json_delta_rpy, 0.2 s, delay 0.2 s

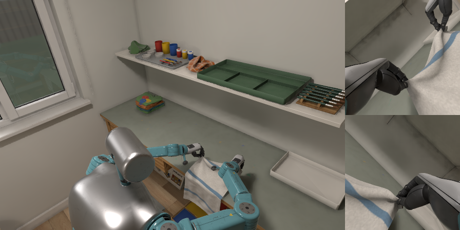R 720 -98 906, 44 6 -90, 89 13 44, 0, tips 14 43 124, 22 48 125, 5 49 125. L 666 143 882, 44 -8 -90, -88 16 -44, 0, tips 15 -46 122, 22 -57 126, 5 -47 121. Base. Camera -145 -616 1875, 54 66 -52, 74 -67 -9

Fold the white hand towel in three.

{"right": {"position": {"x": 11.3, "y": -1.8, "z": -11.5}, "rotation": {"roll": -0.1, "pitch": 0.7, "yaw": 0.2}}, "left": {"position": {"x": 8.6, "y": -0.5, "z": -7.5}, "rotation": {"roll": 0.4, "pitch": 0.3, "yaw": 0.0}}}
